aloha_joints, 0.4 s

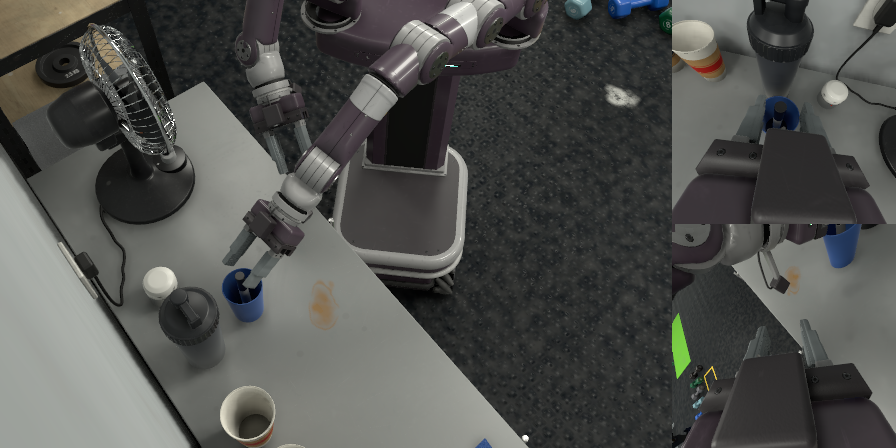R joints 23 -14 61 105 103 41 -119, 453 -203 165, 69 40 -60, 22 -91 -35, 45. L joints -35 80 -14 48 22 9 -27, 677 -264 143, 65 -53 -55, -66 -75 -5, 50. Torso joints 714. Camera 1234 1 1286, -50 -9 -86, -13 99 -2
[-0.616, 1.403, -0.250, 0.843, 0.381, 0.165, -0.471, 0.54, 0.404, -0.248, 1.064, 1.840, 1.794, 0.711, -2.080, 0.48, 0.714]

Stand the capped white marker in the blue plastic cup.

[-0.613, 1.198, -0.248, 1.113, 0.623, 0.109, -0.717, 0.54, 0.404, -0.248, 1.064, 1.840, 1.794, 0.710, -2.080, 0.48, 0.714]
